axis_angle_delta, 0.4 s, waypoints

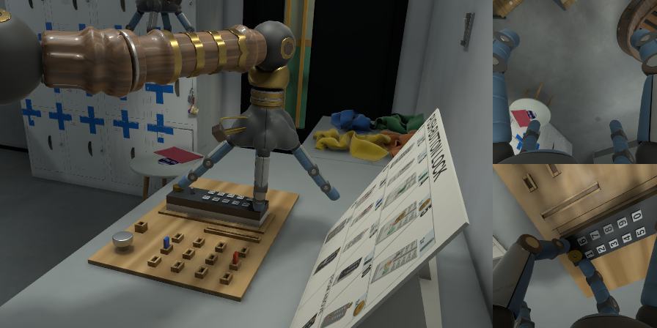R 823 -29 65, -4 -1 -100, -4 100 0, 28, tips 0 -24 179, 146 0 157, 0 23 179, -144 0 160. L 489 543 284, 0 0 -100, 0 -100 0, 195, tips 0 110 179, 110 0 179, 0 -110 179, -110 0 179. Camera 839 -767 402, -5 94 -34, 100 7 3

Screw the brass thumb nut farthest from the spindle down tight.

right position: 0.0 0.0 -0.1; rotation: 0.60 0.74 -0.30 0.1; gripper: 1.3; thumb: 0.0 0.9 0.0; index: 0.0 0.0 0.0; middle: 0.0 -0.8 0.0; ring: -0.3 0.0 -0.3
left position: 0.0 0.0 0.0
